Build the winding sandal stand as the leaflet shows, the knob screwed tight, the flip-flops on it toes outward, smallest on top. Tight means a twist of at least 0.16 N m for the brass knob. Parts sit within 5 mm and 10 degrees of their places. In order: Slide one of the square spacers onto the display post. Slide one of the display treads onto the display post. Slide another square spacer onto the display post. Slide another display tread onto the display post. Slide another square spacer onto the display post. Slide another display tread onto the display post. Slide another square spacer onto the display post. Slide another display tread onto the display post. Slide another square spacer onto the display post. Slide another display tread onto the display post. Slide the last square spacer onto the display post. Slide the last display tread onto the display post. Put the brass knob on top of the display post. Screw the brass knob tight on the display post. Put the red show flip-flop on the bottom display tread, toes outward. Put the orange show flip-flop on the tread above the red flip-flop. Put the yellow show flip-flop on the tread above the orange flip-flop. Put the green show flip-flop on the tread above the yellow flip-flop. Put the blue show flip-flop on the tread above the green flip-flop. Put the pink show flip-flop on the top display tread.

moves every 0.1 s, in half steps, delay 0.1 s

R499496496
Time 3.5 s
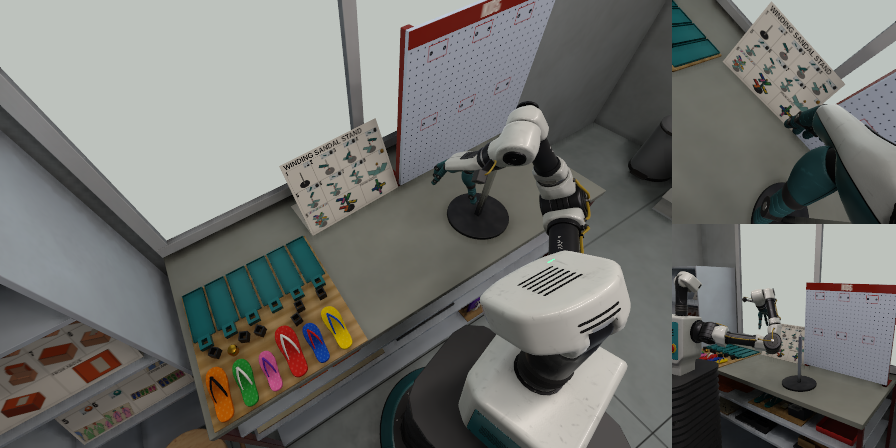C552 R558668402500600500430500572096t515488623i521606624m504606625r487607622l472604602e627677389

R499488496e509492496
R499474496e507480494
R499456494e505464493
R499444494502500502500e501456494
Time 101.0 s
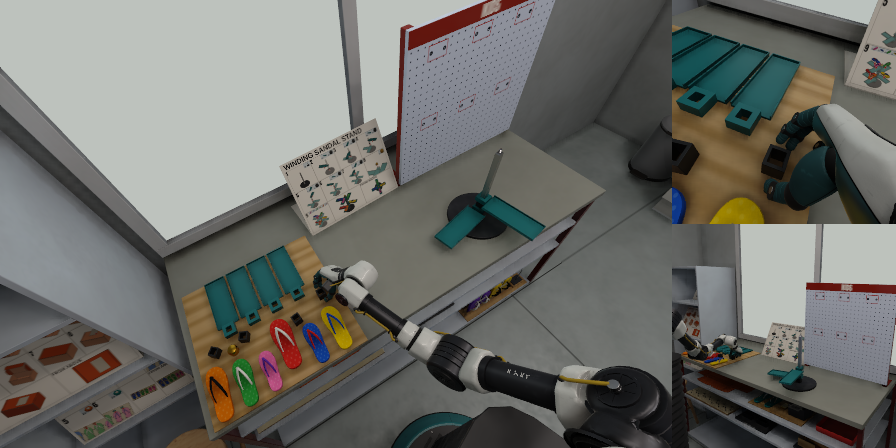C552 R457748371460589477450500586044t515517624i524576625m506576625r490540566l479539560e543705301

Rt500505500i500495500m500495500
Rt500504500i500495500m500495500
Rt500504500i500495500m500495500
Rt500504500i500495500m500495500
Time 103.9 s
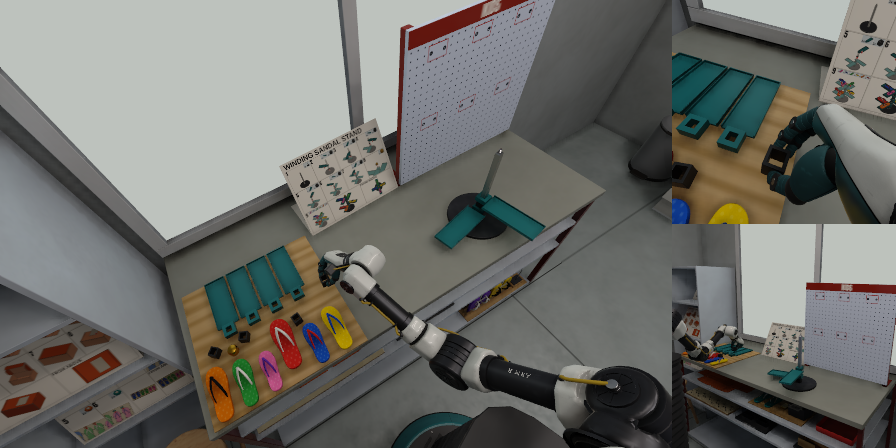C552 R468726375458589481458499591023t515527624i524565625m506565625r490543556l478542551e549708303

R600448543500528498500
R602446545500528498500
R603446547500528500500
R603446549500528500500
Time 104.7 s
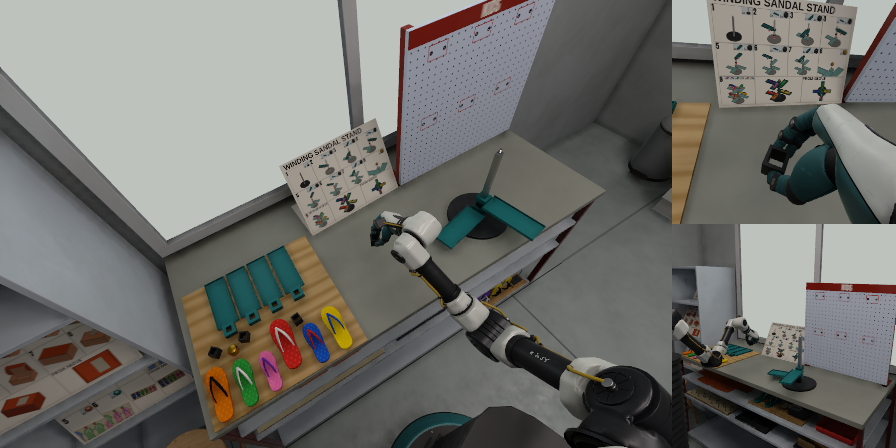C552 R511705397455589499498500600023t515527624i524565625m506565625r490543556l478542551e576708320

R603448547500528498500
R603448549500528498500
R603448549500526500500
R602448545500526500500
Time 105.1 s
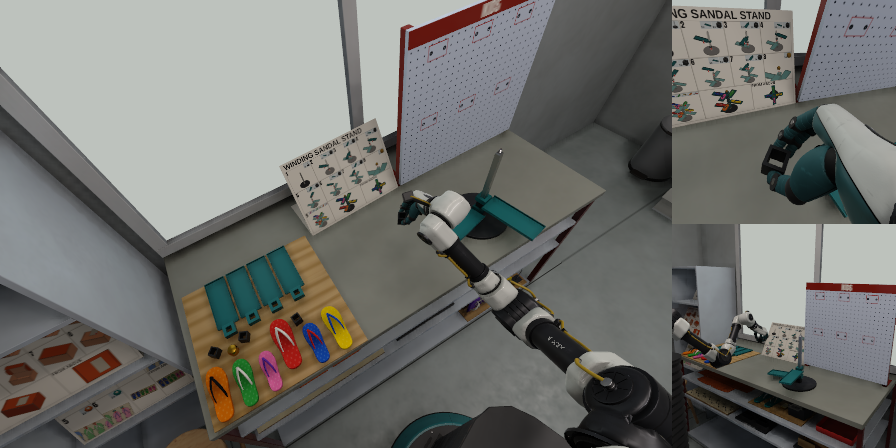C552 R533695408456589508519500598023t515527624i524565625m506565625r490543556l478542551e594699330

R604446542500528498500
R600448543500528498500
R598448546502528500500
R596446546502528500500
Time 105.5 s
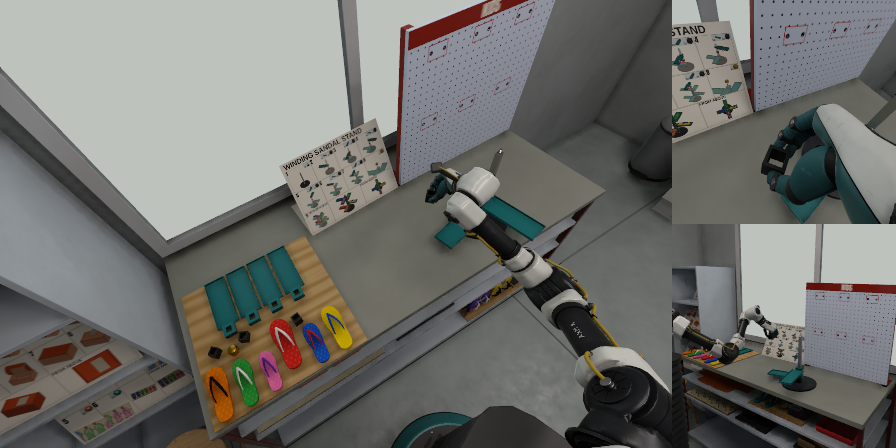C552 R552686417458589516536500593023t515527624i524565625m506565625r490543556l478542551e607690335

R596444546500528498500
R598446546500528498500
R601448547502528500500
R600446545502528500500
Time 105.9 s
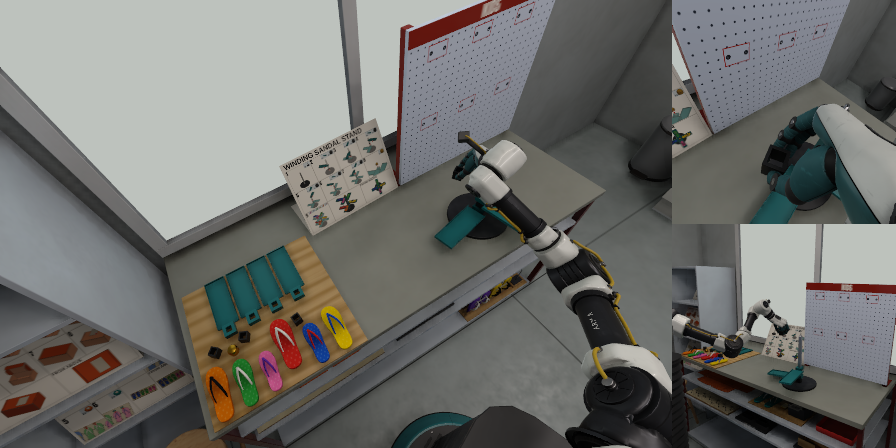C552 R573676428463590524554500584023t515527624i524565625m506565625r490543556l478542551e616678339

R598446544500528500500
R591450541500528500500
R581462539502524498500
R557488526502516498500
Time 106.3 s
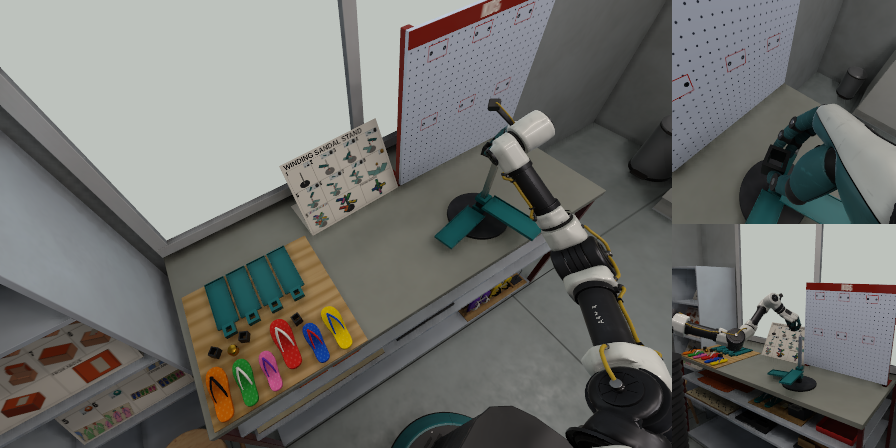C552 R595665439467589531570501571023t515527624i524565625m506565625r490543556l478542551e614670343

R534510513502510498500
R517510502502506498500
hold
hold
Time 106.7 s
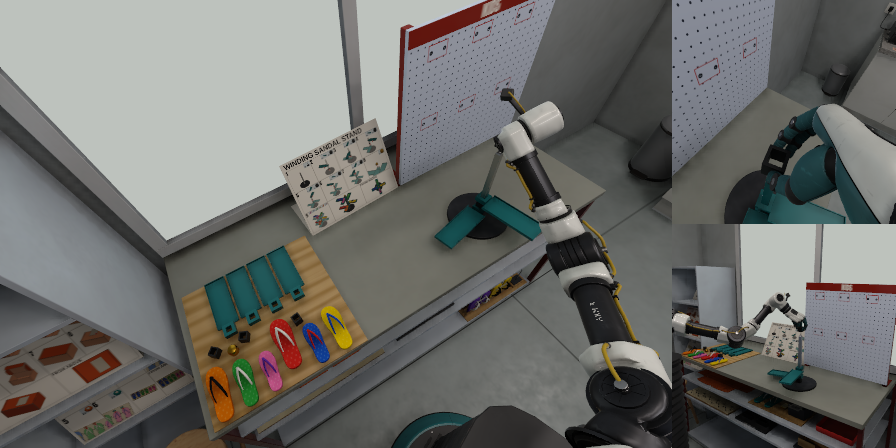C552 R604665444471590534576500565023t515527624i524565625m506565625r490543556l478542551e612668344

hold
hold
R499498496
R499498494
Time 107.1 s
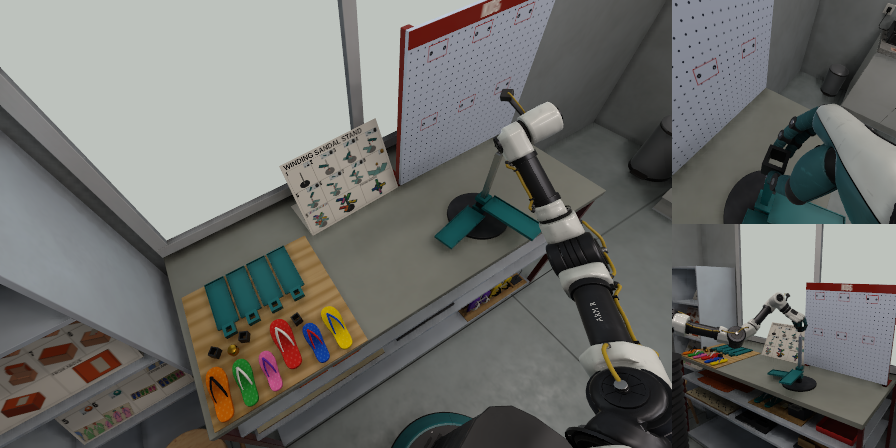C552 R604665443472590534576499565023t515527624i524565625m506565625r490543556l478542551e612668344

hold
hold
R499496496500500502500
hold
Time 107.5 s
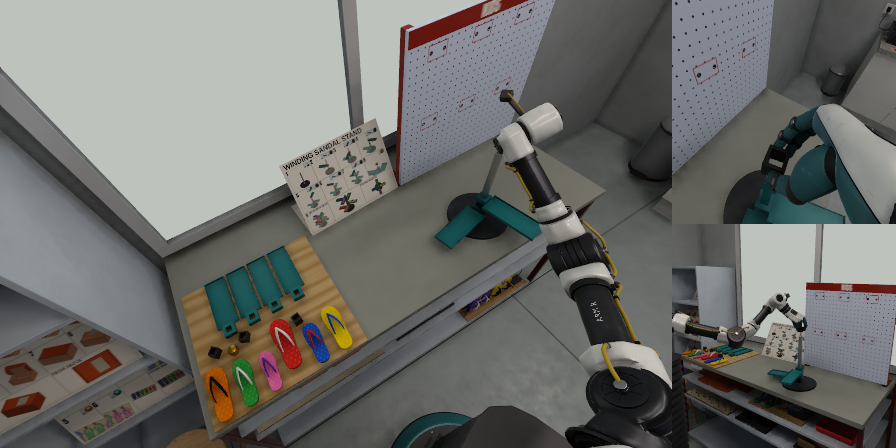C552 R603666443472590534576499565023t515527624i524565625m506565625r490543556l478542551e612669344

hold
R501502496
R503508495498500500500
R503512497
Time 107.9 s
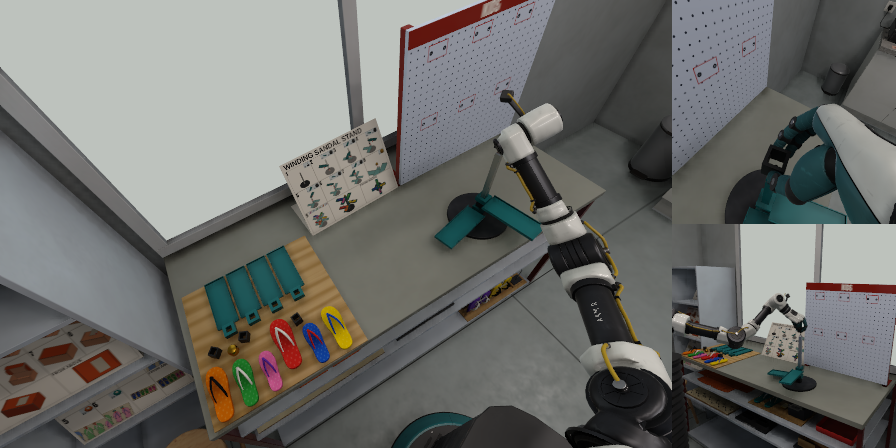C552 R603667443471589534576500565023t515527624i524565625m506565625r490543556l478542551e613669344

R503512497
R503514495500500502500
R501514496
R501514496
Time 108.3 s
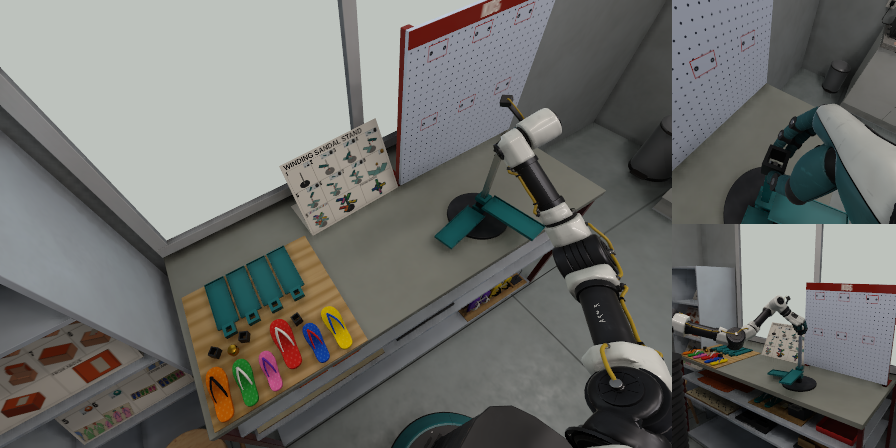C552 R604671443470589533576501565023t515527624i524565625m506565625r490543556l478542551e617669342

R501518496
R501534496
R499558496
R500580498
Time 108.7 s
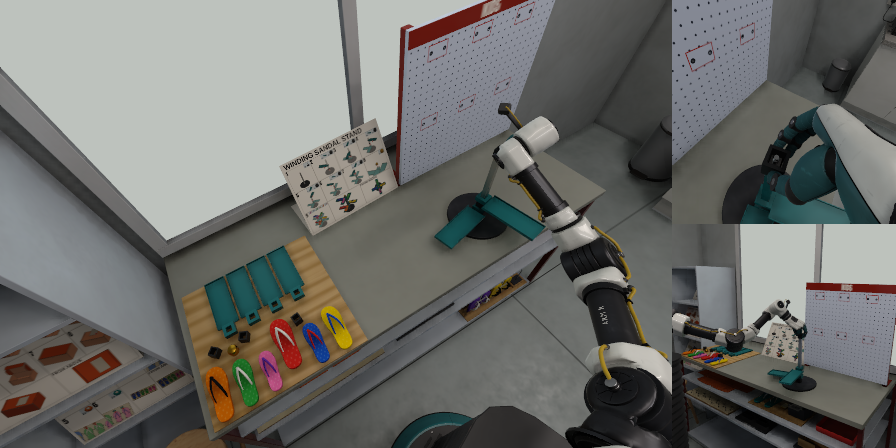C552 R604677443470589533576501565023t515527624i524565625m506565625r490543556l478542551e620670341

R502596498
R501602496
R499604494
R499604494
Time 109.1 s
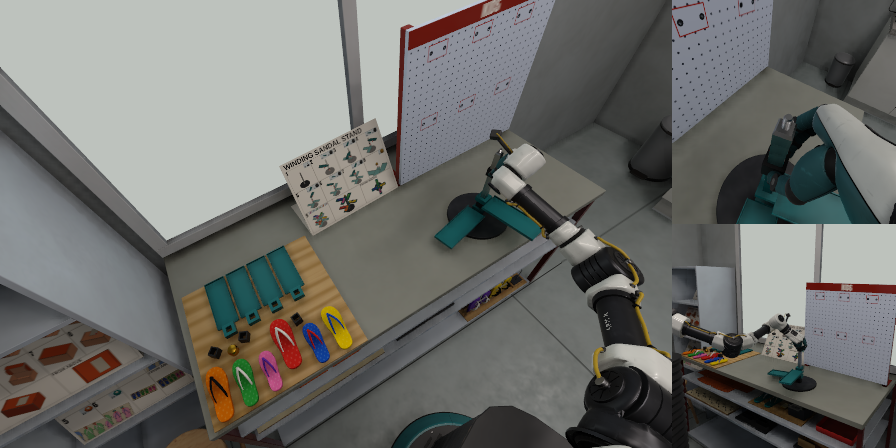C552 R604698443470589533576501565023t515527624i524565625m506565625r490543556l478542551e626675336

R501598494
R499578494
R499556494
R499536494t502517496m500491496
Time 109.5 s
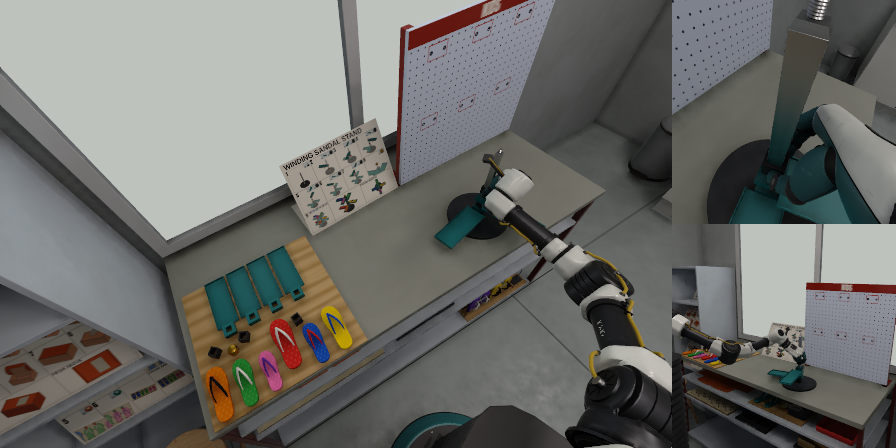C552 R604719443470589533576501565023t515527624i524565625m506565625r490543556l478542551e624685332

R499522494
R499510496
hold
hold
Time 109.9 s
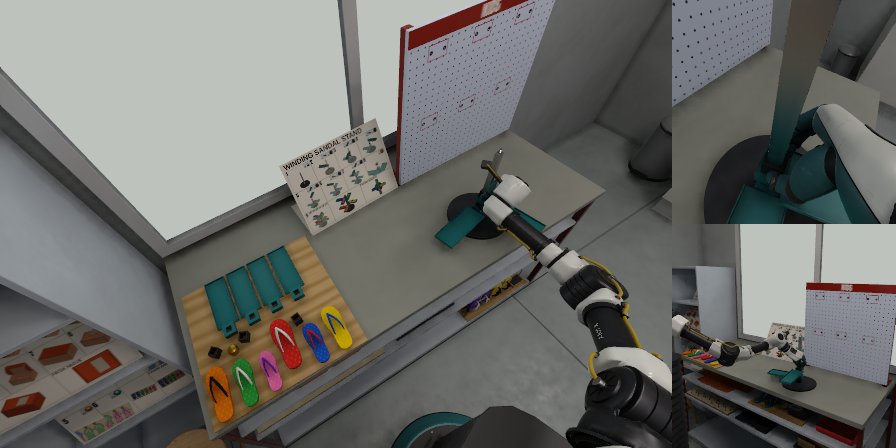C552 R604722443470589534576501565023t516527624i524565625m506565625r490543556l478542551e623686332

Rt501513497i499493499m500493498
Rt500504499i499498499m500498499
Rt500499500i500501500m500501500
Rt500497500i500503500m500503500
Rt500495500i500505500m500505500
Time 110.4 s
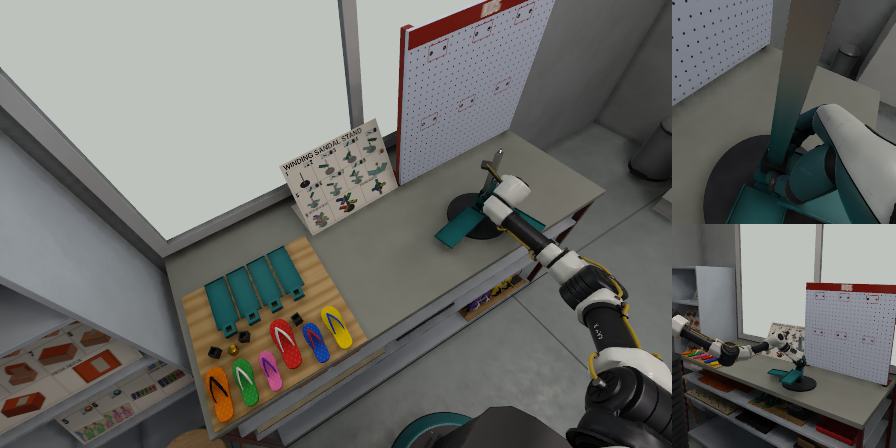C552 R604722443470589534576501565026t516526624i524566625m507566625r490543556l478542551e623686332

Rt499485500i500516500m500516500r500498504l500499501
Rt499488500i500513500m499518500r500499503l501498505
Rm499511500r500498507l500499504
Rt500498500m500502500r500500504l500499503
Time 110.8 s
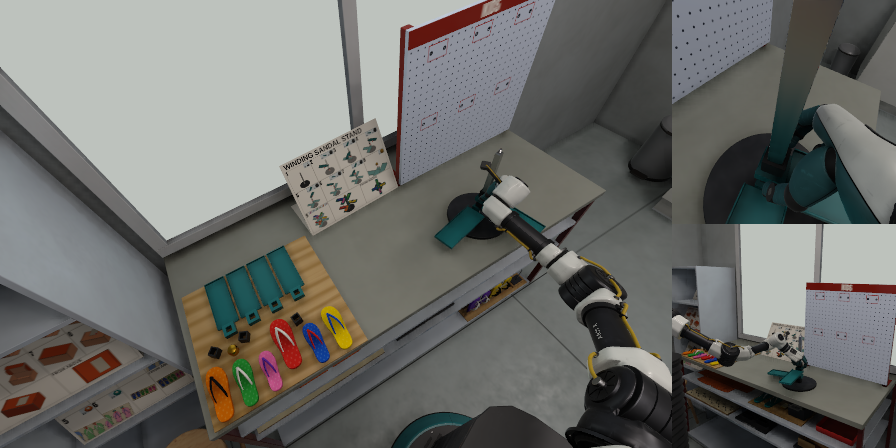C552 R604723443470589533576501565053t515513625i524580625m506583625r490542559l478540554e623687332

Rm500498500r500500504l500500502
R501492496r500500502
R508474488495500495500r500500502l501500502
R518452478490500490500m500499500
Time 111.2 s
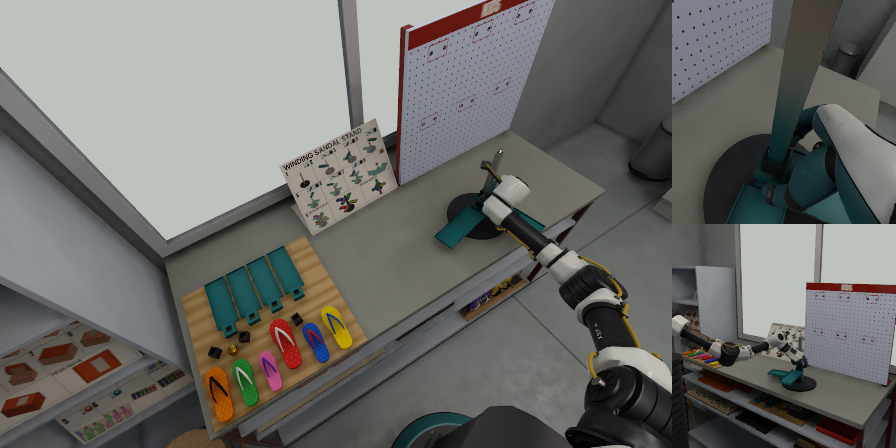C552 R604722443470590533576501565055t515512625i524581625m506582625r490541564l478540557e623687332

R527432467482498485500r500500501l500500502
R532418460478498482500r500499501
R524392468484500485500
R511374483492500494500r500499501l501499501
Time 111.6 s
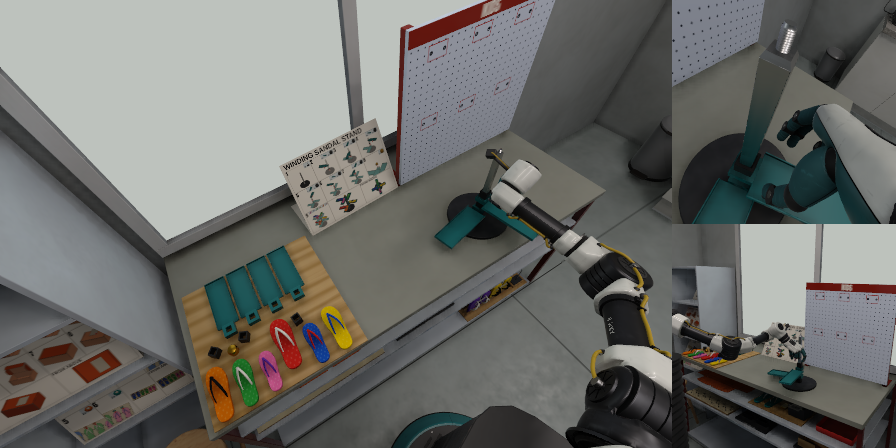C552 R610708436480596521576501565054t515512625i524581625m506581625r490541565l478540559e630676333

R503370493
R503374497
R503386495
R499392494
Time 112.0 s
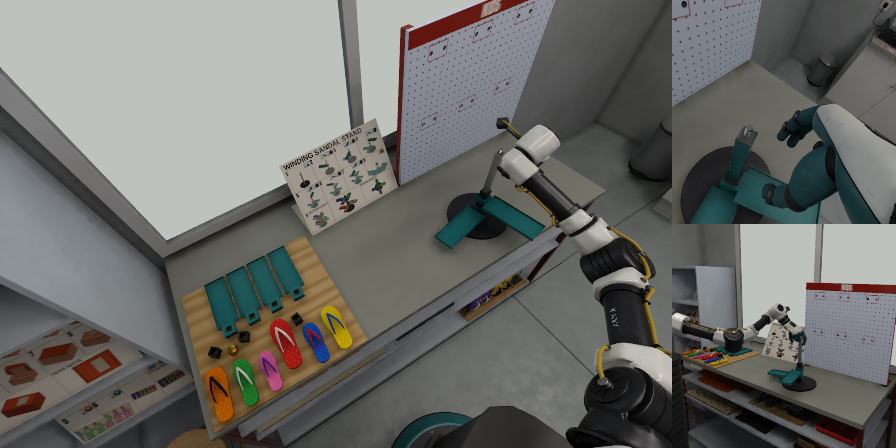C552 R612678435481596519576502565054t515512625i524581625m506581625r490540566l479539560e625667339

R497396495
R490394494502498500500
R486394493502496500500
R467412489502490500500
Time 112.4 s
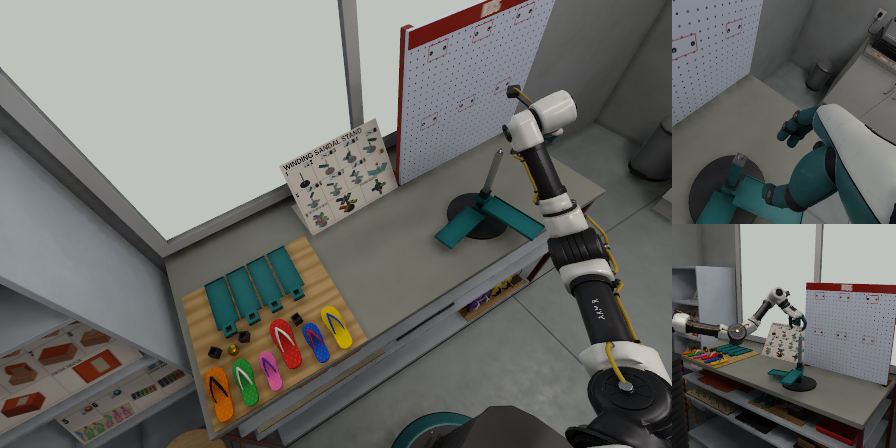C552 R610657435481596519575502566054t515512625i524581625m506581625r490540566l479539560e607662347

R437440485502482500500
R415488486502476500500
R404538485502472502500
R398564482503468503500
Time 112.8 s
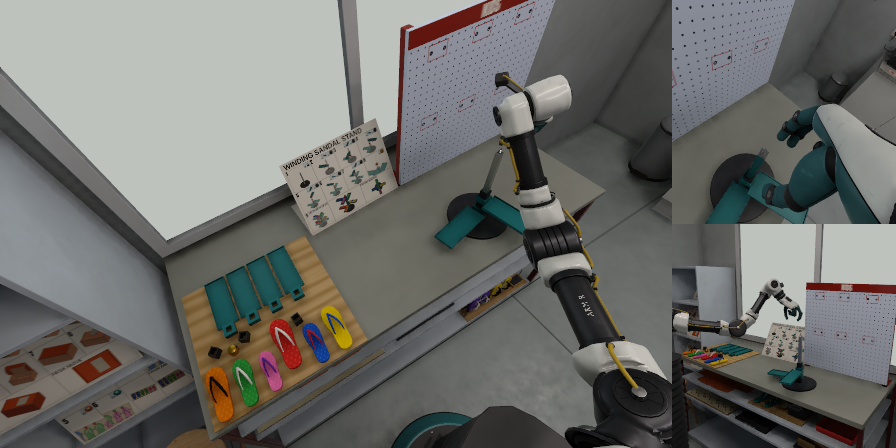C552 R593654432478596517563501578054t515512625i524581625m506581625r490540566l479539560e598664348

R393564479503466503500
R396568476503468503500
R405586478503472503500
R422604481500476502500
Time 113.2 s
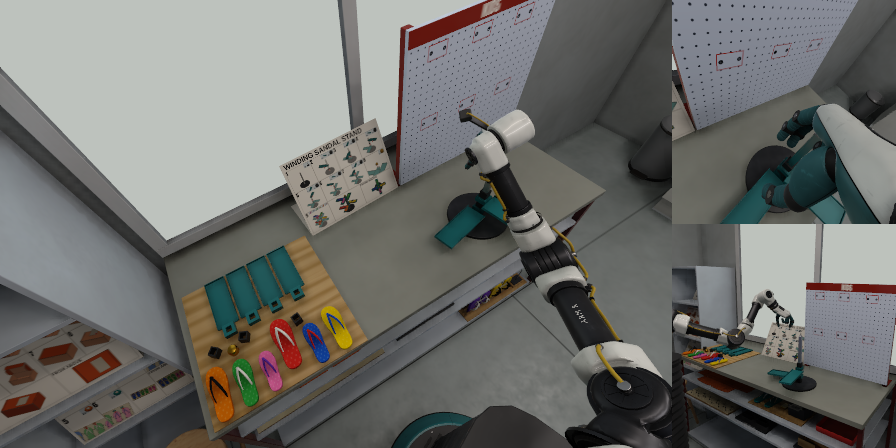C552 R574667428473595514546500589054t515512625i524581625m506581625r490540566l479539560e600674345

R437616485500480502500
R448620487501484504500
R454618488501486504500
R457618489500486502500
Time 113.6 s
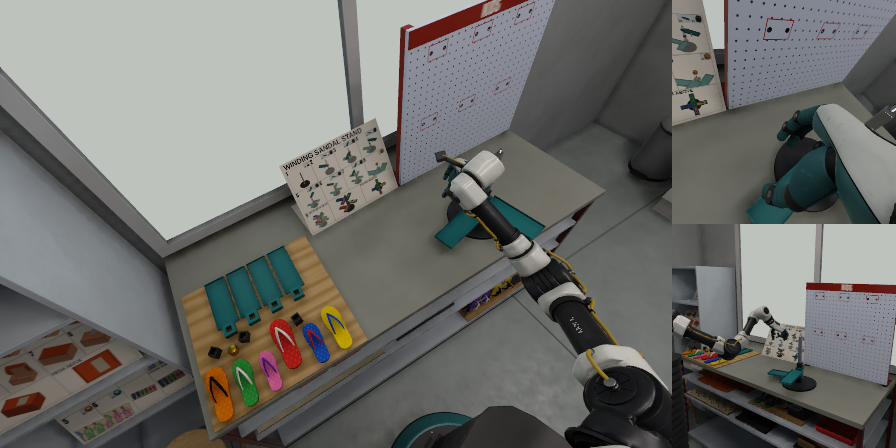C552 R559696425470595510532500595054t515512625i524581625m506581625r490540566l479539560e603690336

R461622492500488502500
R464618494502490502500
R466614493502490502500
R472594494502492500500
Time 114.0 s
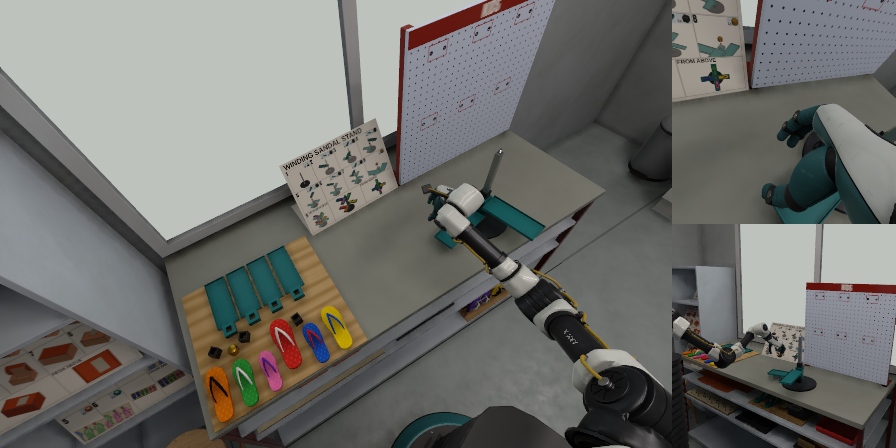C552 R552719425469595508524500597054t515512625i524581625m506581625r490540566l479539560e601698330

R480568494500494500500
R488538494
R497512495
hold
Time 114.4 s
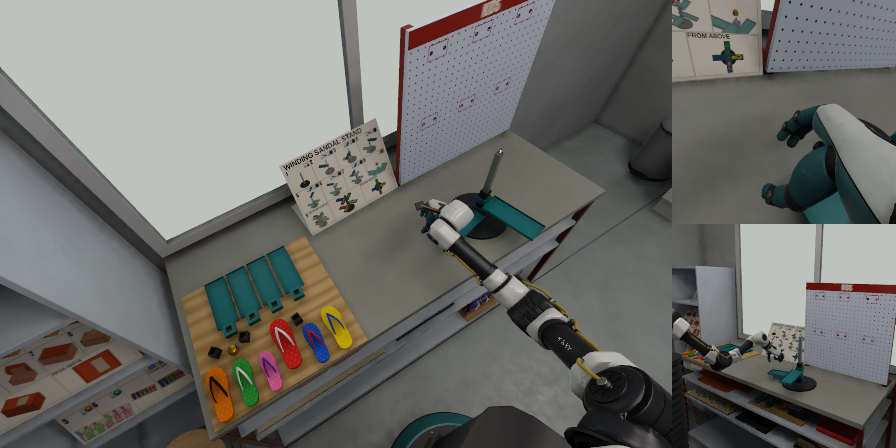C552 R548732424468595506521500598054t515512625i524581625m506581625r490540566l479539560e597704326

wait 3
R500494498
R500494500
hold
hold
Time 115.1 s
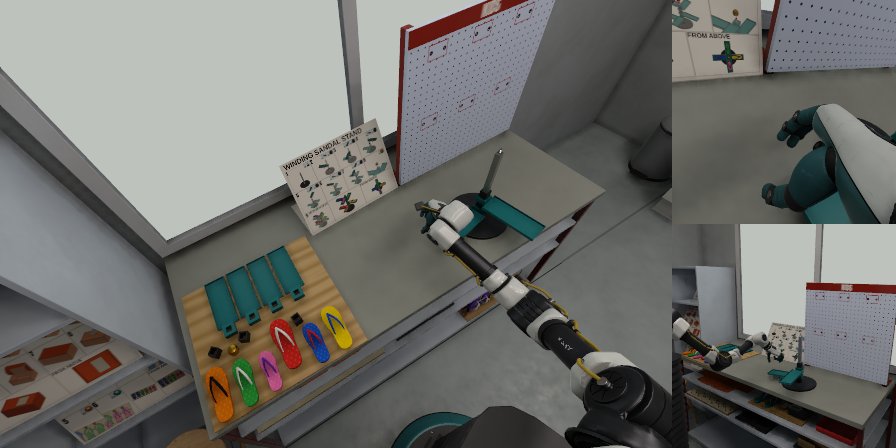C552 R548732424468595507521500598054t515512625i524581625m506581625r490540566l479539560e596704326

hold
B501501503
B502502512
B504505524
B506507536
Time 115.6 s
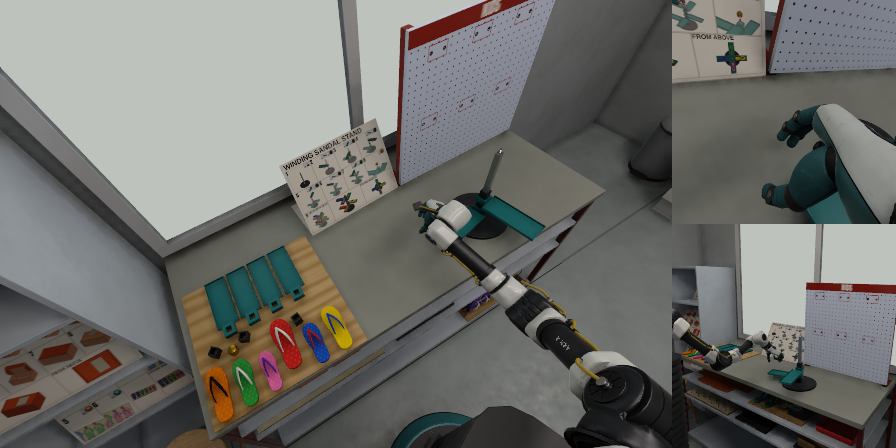C552 R545732424468595506519500598054t515512625i524581625m506581625r490540566l479539560e594704326

B507509547
B508511556
B510514564
B511515570
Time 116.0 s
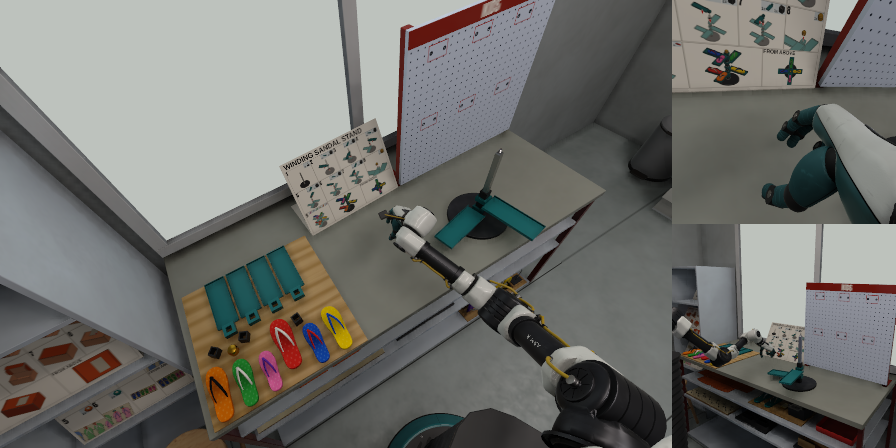C552 R514732418468595502506500600054t515512625i524581625m506581625r490540566l479539560e576704328

B511515574
B511515576
B512516577
B511516574
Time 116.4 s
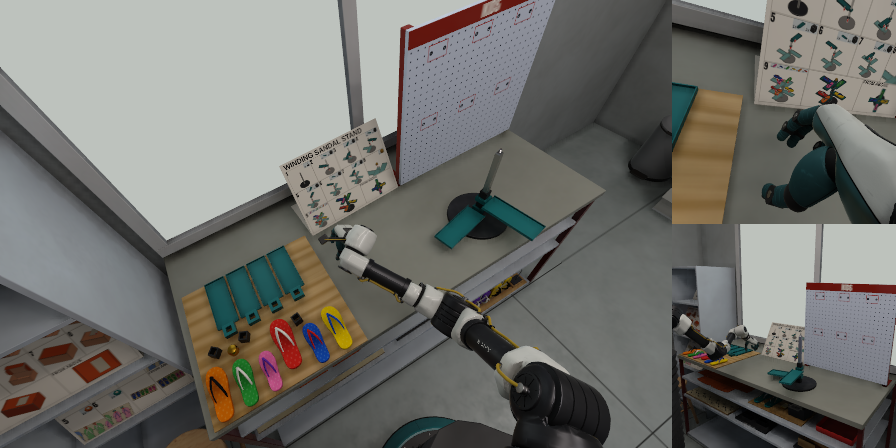C552 R459732397468595494481500598054t515512625i524581625m506581625r490540566l479539560e538704325

B511515571
B510513564
B509511557
B507510548
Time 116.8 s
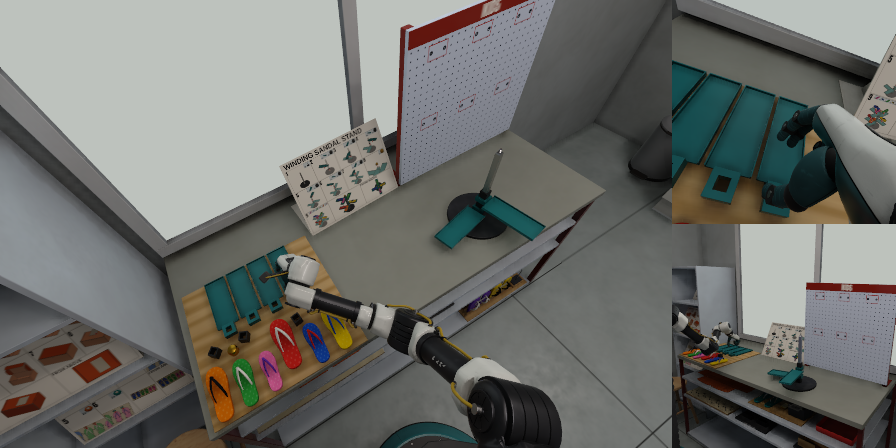C552 R419732369470595487461500592054t515512625i524581625m506581625r490540566l479539560e513704316

B506508538
B504505527
B502502514
hold
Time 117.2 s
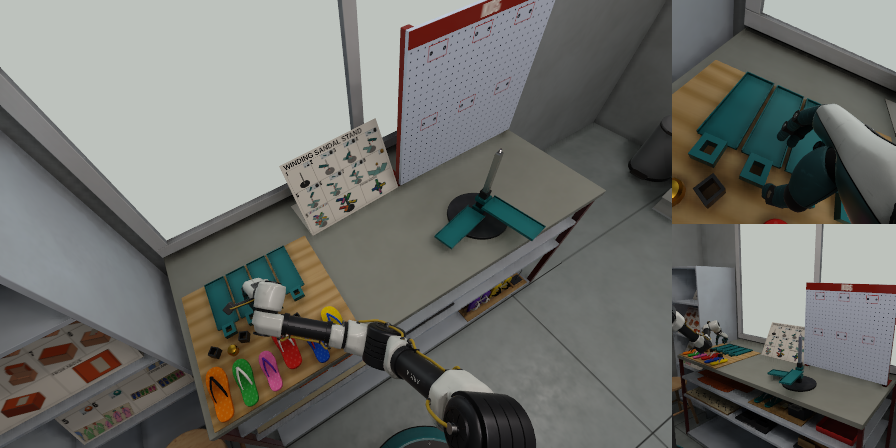C552 R402732352472595484451500587054t515512625i524581625m506581625r490540566l479539560e502704310

hold
hold
hold
hold
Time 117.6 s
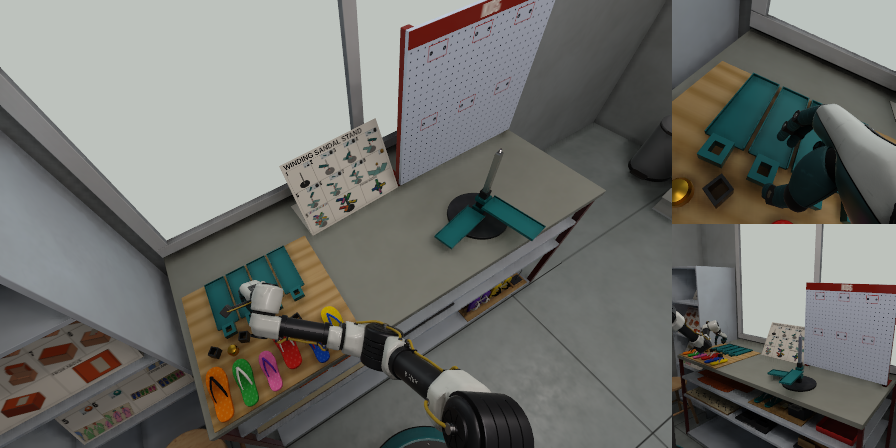C552 R402732353472595484451500587054t515512625i524581625m506581625r490540566l479539560e502704310

R502518500
R502542502500502500500
R498558500
R494558499
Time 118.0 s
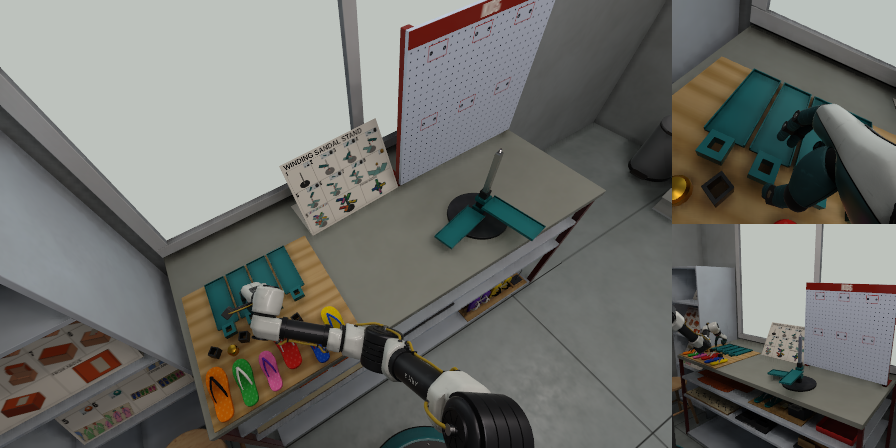C552 R401739353472595484452500588054t515512625i524581625m506581625r490540566l479539560e502705308

R493550495
R495538495
R499518496
Rm500501501
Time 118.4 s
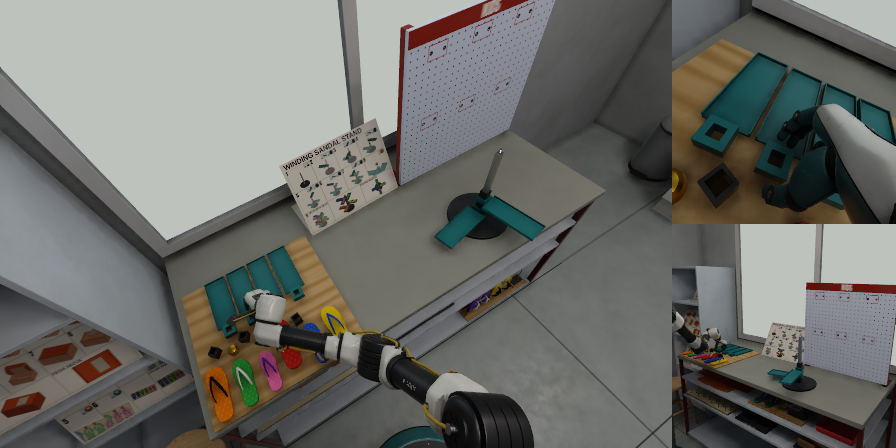C552 R400748353471595485452500588054t515512625i524581625m506580624r490540566l479539560e500707305

hold
hold
Rt500505500i500495500m500496501
hold
Rt500505500i500495500m500496501
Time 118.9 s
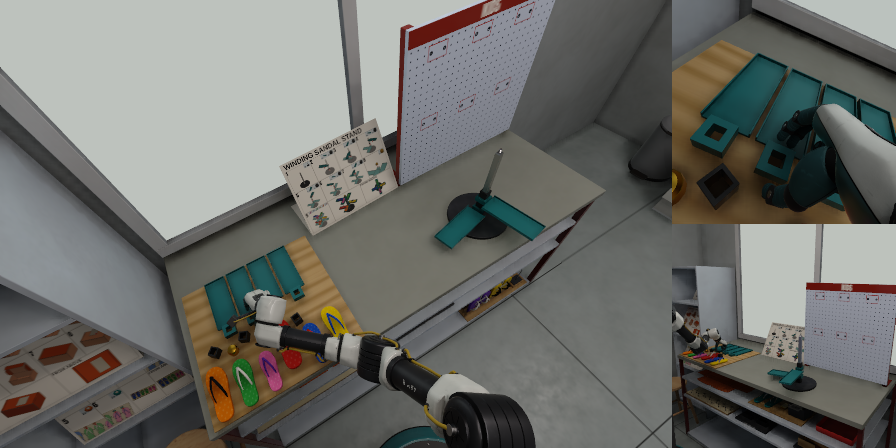C552 R400748353471595485452499588052t515513625i524580625m507580624r490540566l479539560e500707305

Rt500504500i500495500m499496501
R503506493t500504500i500495500m499496501
Rt500504499i500495500m499495500
Rt500504500i500495500m500495500
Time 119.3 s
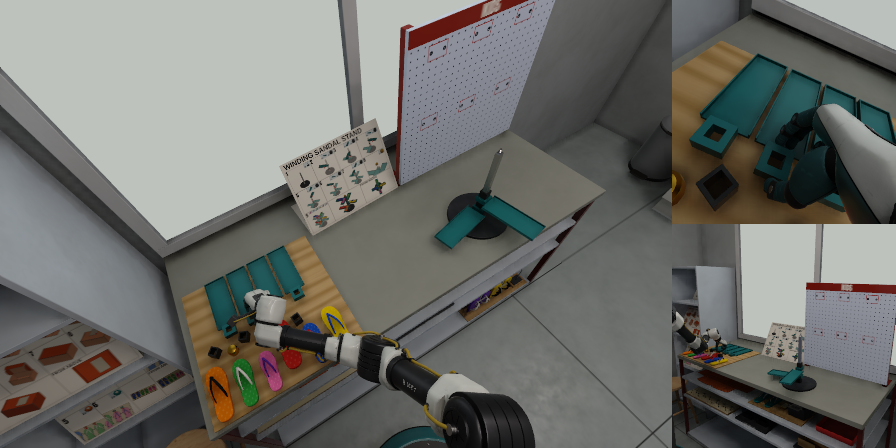C552 R400748353471595486452499588042t515519625i524573625m507578625r490540566l479539560e500707305

Rt500499500i500501500
Rt499500500i499499500m500500501
Rt501515497i499492498m499495499r500500499l500500499
Rt502530491i498484496m499487496r500500497l500500497
Rt504539485i498478494m499481494l501500497
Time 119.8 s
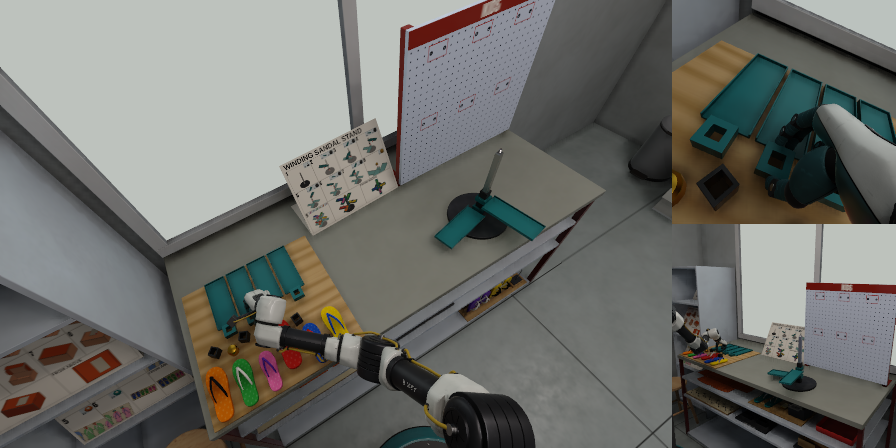C552 R399748353471595485452499588036t515522624i524572625m507574624r490540566l479539559e500707304

Rm499484495r500500497
R503490497t504538485i497476493m499484495r500500497l501501497
R503468497500500500500
R504436499502500502500t504535487i497478494m499485496r500500497l500500498
